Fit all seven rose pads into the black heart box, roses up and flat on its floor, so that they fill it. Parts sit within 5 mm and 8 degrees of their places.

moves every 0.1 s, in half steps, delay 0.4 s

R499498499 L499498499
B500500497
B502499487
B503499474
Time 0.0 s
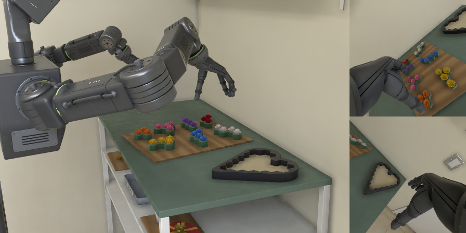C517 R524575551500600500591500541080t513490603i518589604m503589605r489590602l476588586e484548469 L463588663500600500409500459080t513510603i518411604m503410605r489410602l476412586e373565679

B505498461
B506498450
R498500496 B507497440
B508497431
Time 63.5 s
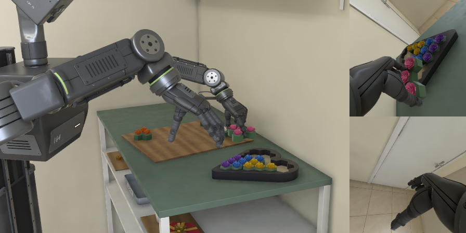C517 R507575460500600500597500476080t513490603i518589604m503589605r489590602l476588586e425548420 L552625620514598510442500581045t513501605i513422607m505462553r492466548l482466543e464565656

L554516439500520497500
L540522452500516497500
L526524467500510497500
L514520481500506500500
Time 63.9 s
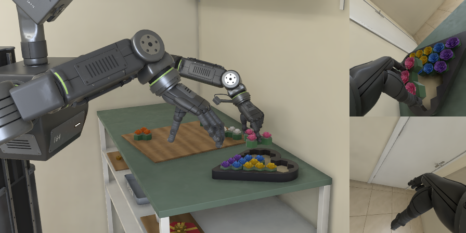C517 R507575459500600500597500476080t513490603i518589604m503589605r489590602l476588586e425548420 L565626606515599508456499590045t513501605i513422607m505462553r492466548l482466543e482566641

L505512491
hold
L499500499500500497500
hold
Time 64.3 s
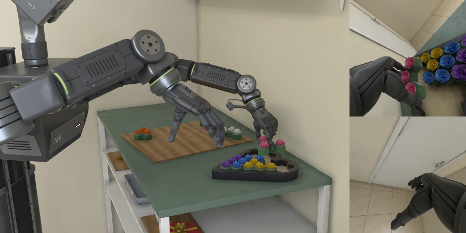C517 R507575459500600500597500476080t513490603i518589604m503589605r489590602l476588586e425548420 L572630598516598506465500594045t513501605i513422607m505462553r492466548l482466543e489570632

hold
hold
L497498500501500499500
L496502499503502497500
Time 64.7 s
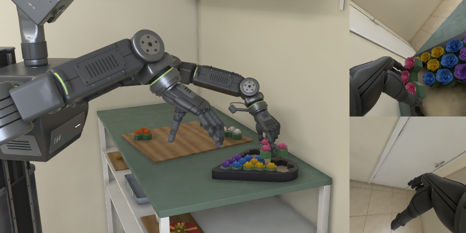C517 R507575459500600500597500476080t513490603i518589604m503589605r489590602l476588586e425548420 L573632597516599506465500594045t513501605i513422607m505462553r492466548l482466543e489570631

L496506499504502496500
L496510499
L497510500
L497512500
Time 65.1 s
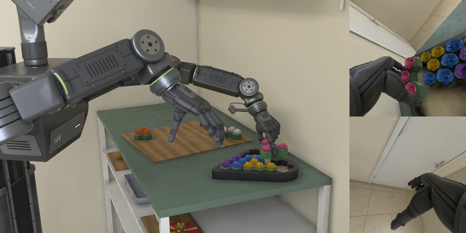C517 R507575459500600500597500476080t513490603i518589604m503589605r489590602l476588586e425548420 L573632597517598506465500594045t513501605i513422607m505462553r492466548l482466543e489570631

L499512499
L499512499
L497510500
L497510500
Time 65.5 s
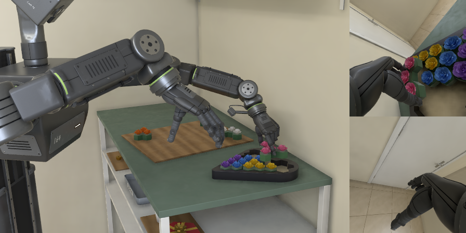C517 R507575459500600500597500476080t513490603i518589604m503589605r489590602l476588586e425548420 L573634597519598508466499594045t513501605i513422607m505462553r492466548l482466543e489571631

L496508499
hold
hold
L497500500
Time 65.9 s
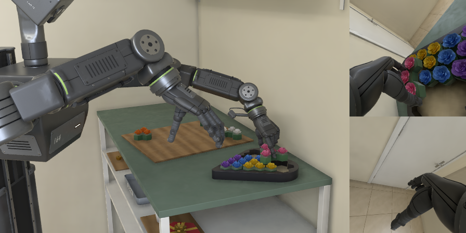C517 R507575459500600500597500476080t513490603i518589604m503589605r489590602l476588586e425548420 L573636597519598508466499594045t513501605i513422607m505462553r492466548l482466543e489572631

hold
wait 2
L499502501
L499504501
L499506501
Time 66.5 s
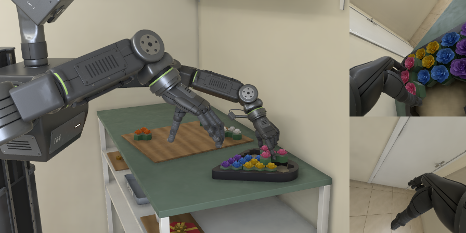C517 R507575459500600500597500476080t513490603i518589604m503589605r489590602l476588586e425548420 L573637597519598508466499594045t513501605i513422607m505462553r492466548l482466543e489573631

L497506500
L497506500
L497506500
L497508500
L496508499
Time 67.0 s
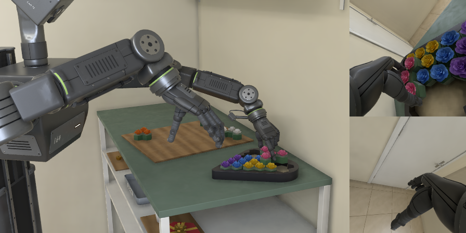C517 R507575459500600500597500476080t513490603i518589604m503589605r489590602l476588586e425548420 L573638597519598508466499594045t513501605i513422607m505462553r492466548l482466543e489574630

L496508499
L497506500
L497508500
L497508500
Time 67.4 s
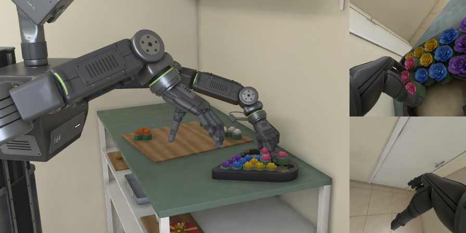C517 R507575459500600500597500476080t513490603i518589604m503589605r489590602l476588586e425548420 L573640597519598508466499594045t513501605i513422607m505462553r492466548l482466543e489575630

L497508500
L497506500
L499506499t502482501r500499499l500499499
L499508499
